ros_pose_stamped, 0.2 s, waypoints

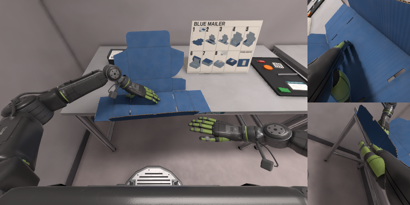R 282 -251 797, 11 26 -96, 38 88 28, 29, tips 55 104 74, 27 144 97, 4 153 102, -18 145 97, -40 123 85. L 479 79 811, 3 4 -100, 1 100 4, 96, tips -21 27 105, 27 -142 97, 5 -156 98, -17 -145 97, -39 -125 84. Base. Head 0 52. Camera 94 -3 1309, 62 0 -79, 0 -100 0
right_pose: {position: {x: 0.2815, y: -0.2505, z: 0.7974}, orientation: {x: 0.201, y: 0.969, z: 0.140, w: 0.026}}
right_gripper: {position: 0.0295}
right_thumb: {thumb_x: 0.0554, thumb_y: 0.1039, thumb_z: 0.0740}
right_index: {index_x: 0.0268, index_y: 0.1436, index_z: 0.0967}
right_middle: {middle_x: 0.0044, middle_y: 0.1532, middle_z: 0.1017}
right_ring: {ring_x: -0.0177, ring_y: 0.1450, ring_z: 0.0973}
right_little: {little_x: -0.0402, little_y: 0.1228, little_z: 0.0845}
left_pose: {position: {x: 0.4795, y: 0.0786, z: 0.8106}, orientation: {x: 0.008, y: 1.000, z: 0.019, w: 0.014}}
left_gripper: {position: 0.0960}
left_thumb: {thumb_x: -0.0213, thumb_y: 0.0265, thumb_z: 0.1049}
left_index: {index_x: 0.0266, index_y: -0.1424, index_z: 0.0972}
left_middle: {middle_x: 0.0048, middle_y: -0.1564, middle_z: 0.0980}
left_ring: {ring_x: -0.0174, ring_y: -0.1452, ring_z: 0.0968}
left_little: {little_x: -0.0386, little_y: -0.1246, little_z: 0.0836}
base: {forward: 0.0000, left: 0.0000, turn_left: 0.000}
head: {pan: -0.001, tilt: 0.908}

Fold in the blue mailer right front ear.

right_pose: {position: {x: 0.2925, y: -0.2610, z: 0.7974}, orientation: {x: 0.226, y: 0.965, z: 0.126, w: 0.028}}
right_gripper: {position: 0.0299}
right_index: {index_x: 0.0268, index_y: 0.1437, index_z: 0.0966}
right_middle: {middle_x: 0.0045, middle_y: 0.1533, middle_z: 0.1015}
right_ring: {ring_x: -0.0181, ring_y: 0.1454, ring_z: 0.0970}
right_little: {little_x: -0.0402, little_y: 0.1228, little_z: 0.0856}
left_pose: {position: {x: 0.4761, y: 0.0831, z: 0.7982}, orientation: {x: 0.010, y: 0.999, z: 0.030, w: 0.002}}
left_thumb: {thumb_x: -0.0147, thumb_y: 0.0229, thumb_z: 0.1108}
left_index: {index_x: 0.0253, index_y: -0.1393, index_z: 0.1004}
left_middle: {middle_x: 0.0077, middle_y: -0.1440, middle_z: 0.1115}
left_little: {little_x: -0.0389, little_y: -0.1249, little_z: 0.0833}
base: {forward: 0.0000, left: 0.0001, turn_left: 0.000}
